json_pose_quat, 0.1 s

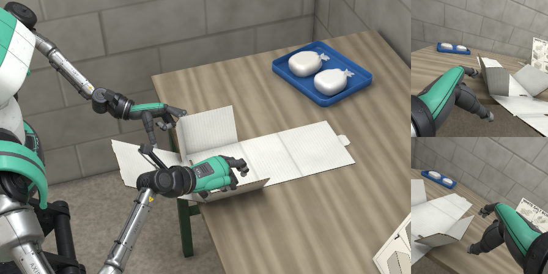R 520 -170 139, 38 24 -89, 90 14 42, 84, tips 15 -3 124, 24 97 125, 7 96 125, -10 40 66, -21 39 59. L 468 140 38, 35 -76 -55, -93 -24 -26, 96, tips 15 12 123, 23 -106 124, 6 -106 125, -10 -41 66, -21 -40 59. Base. Camera 239 -1237 1253, 17 73 -66, 96 -27 -5
{"right": {"position": [0.520, -0.170, 0.139], "rotation": [0.074, 0.617, 0.752, 0.219], "gripper": 0.084, "thumb": [0.015, -0.003, 0.124], "index": [0.024, 0.097, 0.125], "middle": [0.007, 0.096, 0.125], "ring": [-0.010, 0.040, 0.066], "little": [-0.021, 0.039, 0.059]}, "left": {"position": [0.468, 0.140, 0.038], "rotation": [0.189, 0.659, -0.585, 0.433], "gripper": 0.096, "thumb": [0.015, 0.012, 0.123], "index": [0.023, -0.106, 0.124], "middle": [0.006, -0.106, 0.125], "ring": [-0.010, -0.041, 0.066], "little": [-0.021, -0.040, 0.059]}, "base": [0.000, 0.000, 0.000]}

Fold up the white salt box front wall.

{"right": {"position": [0.506, -0.185, 0.111], "rotation": [0.044, 0.676, 0.674, 0.295], "gripper": 0.096, "thumb": [0.016, -0.012, 0.123], "index": [0.024, 0.104, 0.125], "middle": [0.007, 0.106, 0.126]}, "left": {"rotation": [0.188, 0.660, -0.584, 0.433], "index": [0.024, -0.106, 0.125], "ring": [-0.010, -0.041, 0.065]}}
